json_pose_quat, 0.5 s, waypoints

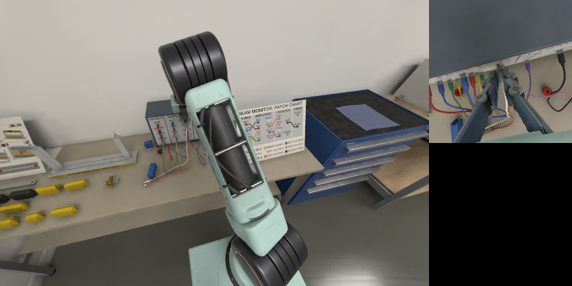R 676 105 195, 35 0 -94, -2 -100 -1, 10. Base. Head -14 46. Camera -3 115 706, 68 -17 -72, -25 -97 0
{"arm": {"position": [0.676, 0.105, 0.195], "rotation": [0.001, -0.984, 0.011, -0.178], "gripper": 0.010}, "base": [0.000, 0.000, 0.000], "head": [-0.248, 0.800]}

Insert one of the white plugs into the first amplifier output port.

{"arm": {"position": [0.691, 0.104, 0.197], "rotation": [0.002, -0.983, 0.011, -0.184], "gripper": 0.000}, "head": [-0.248, 0.799]}
